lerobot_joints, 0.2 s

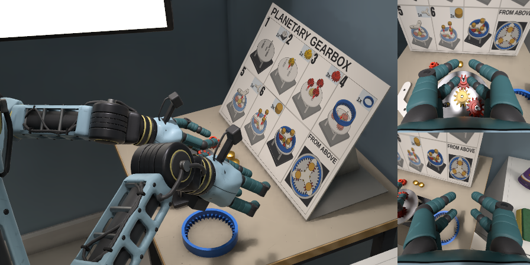R joints -12 38 -19 131 9 -59 120, 461 -192 146, 73 16 -67, 21 -98 0, 26, tips 19 -21 131, 19 21 131, -19 21 131, -19 -21 131. L joints -1 6 -46 104 -40 -59 143, 479 14 97, 84 -3 -55, -4 -100 0, 15, tips 19 16 131, 19 -15 131, -19 -14 131, -19 14 131. Torso joints 767. Base. Camera 116 -762 763, 33 73 -59, 89 -46 -7
{"right_j1.pos": -12.0, "right_j2.pos": 38.3, "right_j3.pos": -18.8, "right_j4.pos": 130.9, "right_j5.pos": 9.2, "right_j6.pos": -58.6, "right_j7.pos": 119.7, "right_grip.pos": 23, "right_thumb_x.pos": 18.6, "right_thumb_y.pos": -21.2, "right_thumb_z.pos": 131.1, "right_index_x.pos": 18.6, "right_index_y.pos": 21.3, "right_index_z.pos": 131.2, "right_middle_x.pos": -18.6, "right_middle_y.pos": 21.3, "right_middle_z.pos": 131.1, "right_ring_x.pos": -18.6, "right_ring_y.pos": -21.1, "right_ring_z.pos": 130.8, "left_j1.pos": -1.3, "left_j2.pos": 5.7, "left_j3.pos": -46.0, "left_j4.pos": 103.5, "left_j5.pos": -39.8, "left_j6.pos": -59.2, "left_j7.pos": 143.4, "left_grip.pos": 14, "left_thumb_x.pos": 18.6, "left_thumb_y.pos": 16.0, "left_thumb_z.pos": 131.3, "left_index_x.pos": 18.6, "left_index_y.pos": -15.5, "left_index_z.pos": 131.3, "left_middle_x.pos": -18.6, "left_middle_y.pos": -13.9, "left_middle_z.pos": 130.6, "left_ring_x.pos": -18.6, "left_ring_y.pos": 13.5, "left_ring_z.pos": 130.6, "t1.pos": 767.5, "forward.pos": 0.0, "left.pos": 0.0, "turn_left.pos": 0.0}

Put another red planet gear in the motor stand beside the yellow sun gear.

{"right_j1.pos": -12.0, "right_j2.pos": 38.3, "right_j3.pos": -18.7, "right_j4.pos": 131.0, "right_j5.pos": 9.1, "right_j6.pos": -58.7, "right_j7.pos": 119.7, "right_grip.pos": 23, "right_thumb_x.pos": 18.6, "right_thumb_y.pos": -20.7, "right_thumb_z.pos": 131.1, "right_index_x.pos": 18.6, "right_index_y.pos": 20.8, "right_index_z.pos": 131.2, "right_middle_x.pos": -18.6, "right_middle_y.pos": 21.0, "right_middle_z.pos": 130.7, "right_ring_x.pos": -18.6, "right_ring_y.pos": -20.8, "right_ring_z.pos": 130.8, "left_j1.pos": -1.4, "left_j2.pos": 5.7, "left_j3.pos": -46.0, "left_j4.pos": 103.4, "left_j5.pos": -39.8, "left_j6.pos": -59.2, "left_j7.pos": 143.6, "left_grip.pos": 27, "left_thumb_x.pos": 18.6, "left_thumb_y.pos": 23.4, "left_thumb_z.pos": 131.2, "left_index_x.pos": 18.6, "left_index_y.pos": -23.3, "left_index_z.pos": 131.3, "left_middle_x.pos": -18.6, "left_middle_y.pos": -19.4, "left_middle_z.pos": 129.1, "left_ring_x.pos": -18.6, "left_ring_y.pos": 20.1, "left_ring_z.pos": 129.1, "t1.pos": 767.2, "forward.pos": -0.1, "left.pos": 0.2, "turn_left.pos": 0.0}
